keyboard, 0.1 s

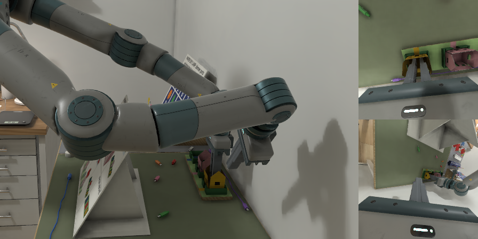R 146 391 949, -15 76 64, -18 -65 74, 0. L 137 580 1235, 0 100 -1, -13 0 99, 11. Base. Camera 1412, 1 29 96, 100 -5 0

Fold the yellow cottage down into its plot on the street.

L> d1 f1 s1
